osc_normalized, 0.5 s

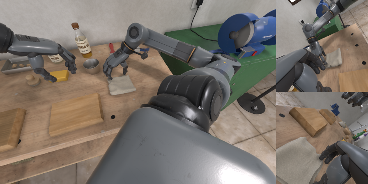R 387 -388 32, 12 -1 -99, 60 80 6, 60, tips 17 8 124, 27 84 125, 6 85 125, -16 86 121. L 434 -184 195, 0 0 -100, 30 95 0, 45, tips 17 -16 123, 26 -77 125, 6 -77 124, -15 -77 121. Camera 86 -64 465, 28 -52 -81, -88 -48 0

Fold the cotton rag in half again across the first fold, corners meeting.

[-0.002, 0.004, -0.075, 0.000, 0.000, 0.000, -0.28, 0.000, -0.008, 0.000, -0.002, 0.012, 0.000, 0.000, 0.006, 0.000, 0.000, 0.000, 0.000, 0.000, 0.000, 0.000, 0.000, 0.000, 0.000, 0.06, 0.000, 0.000, 0.000, 0.000, 0.000, 0.000, 0.000, 0.000, 0.000, 0.000, 0.000, 0.000]
